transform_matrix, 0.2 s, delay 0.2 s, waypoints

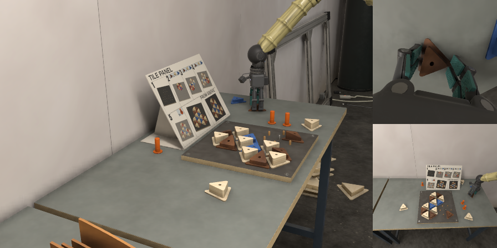R 651 -616 23, -1 1 -100, -11 -99 -1, 66. Base. Camera 1097 1192 625, -6 -93 -35, -100 8 -3
matrix: 0.994 -0.107 -0.012 0.651 -0.107 -0.994 0.008 -0.616 -0.013 -0.007 -1.000 0.023; gripper: 0.066
base: 0.000 0.000 0.000

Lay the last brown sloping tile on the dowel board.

matrix: 0.994 -0.107 -0.011 0.651 -0.107 -0.994 0.008 -0.616 -0.012 -0.007 -1.000 0.023; gripper: 0.034
base: 0.000 0.000 0.001
